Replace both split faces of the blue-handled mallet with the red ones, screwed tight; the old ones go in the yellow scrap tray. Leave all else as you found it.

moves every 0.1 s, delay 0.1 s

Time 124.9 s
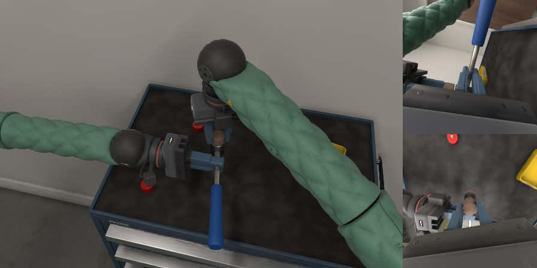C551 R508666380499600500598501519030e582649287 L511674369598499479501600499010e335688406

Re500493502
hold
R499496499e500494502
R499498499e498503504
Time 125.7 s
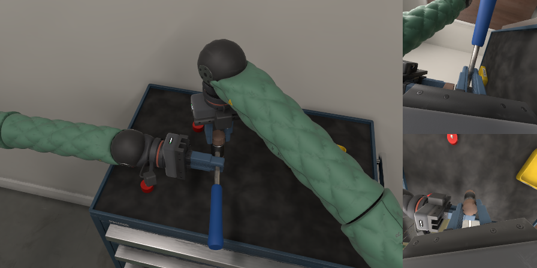C551 R509666380499600500598501519030e582647286 L511674369598499479501600499010e335689406

hold
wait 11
R498498499500500500517
hold
hold
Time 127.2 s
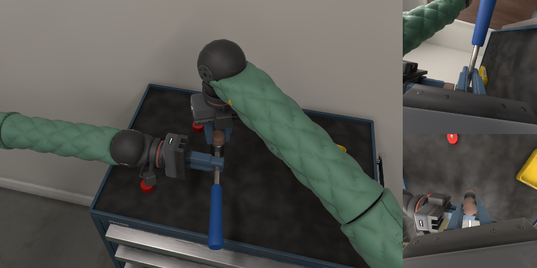C551 R508666380499600500598501519030e582647286 L511674369598499479501600499010e335689406

R499499499
hold
hold
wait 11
R498498499500507500500
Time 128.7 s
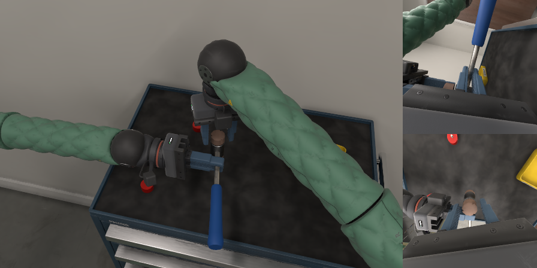C551 R508666380499600500598501519047e582647286 L511674369598499479501600499010e335689406

R498498499500519500500
R498498499500529500500
R499498499501532500500
R499498499501532500500
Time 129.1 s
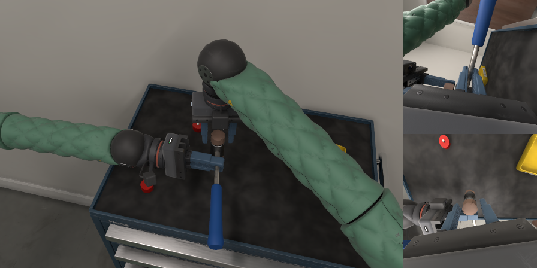C551 R508666380499600500599501490047e582647286 L511674369598499479501600499010e335689406

R499498499500532500500
R498498499500533500500
R498498499500533500500
R498499499501533500500
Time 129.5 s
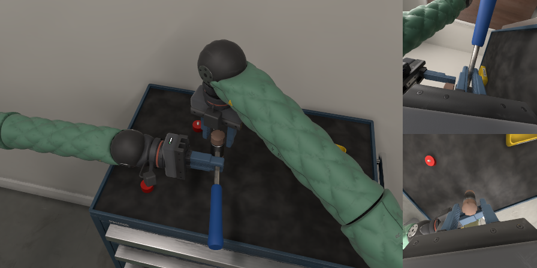C551 R508666380499600501585501447047e582647286 L511674369598499479501600499010e335689406

R499499499501533500500
R499498499500532500500
R499498499500533500500
R498498499500533500500
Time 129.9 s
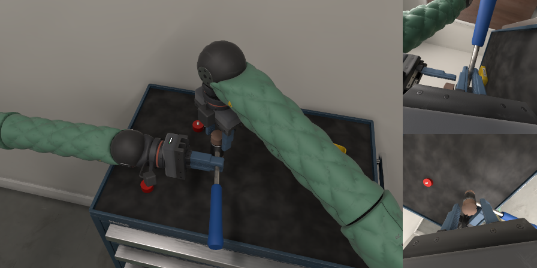C551 R507666381500600501551501414047e582648286 L511674369598499479501600499010e335689406

R498498499501532500500
R498498499501532500500
R498498499501533500500
R499498500500533500500
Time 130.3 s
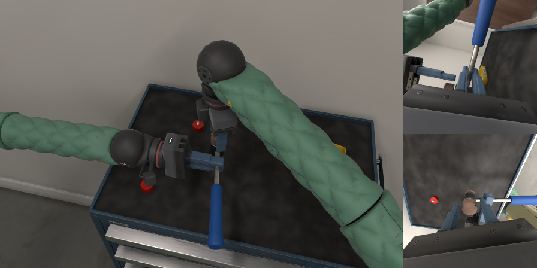C551 R507666381501600502508502400047e582648286 L511674369598499479501600499010e335689406

R499498500500533500500
R499498500500532500500
R498498499501533500500
R498498499501532500500
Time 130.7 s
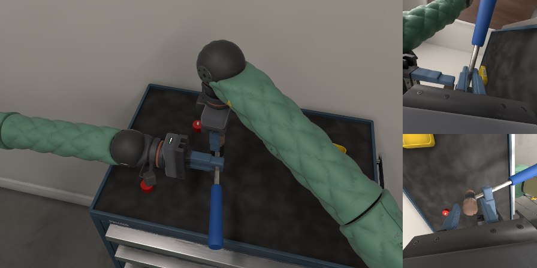C551 R507666382501600502462502407047e582648286 L511674369598499479501600499010e335689406

R498499498500533500500
R499498499500533500500
R499498499500532500500
R498498499501533500500
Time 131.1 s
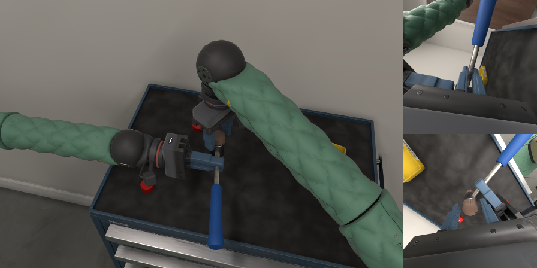C551 R508666382502600502424503435047e582648286 L511674369598499479501600499010e335689406

R498499499501532500500
R498498500500532500500
R498498500500526500500
R498498499500514500500
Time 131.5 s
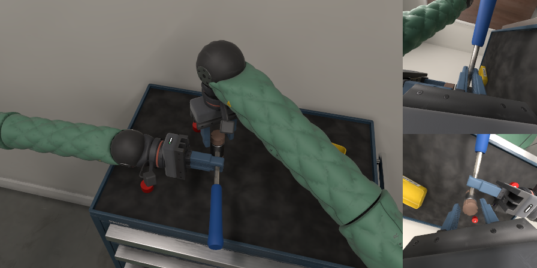C551 R508666383502600501403502474047e582649287 L511674369598499479501600499010e335689406

hold
hold
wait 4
R498498499500500500496
hold
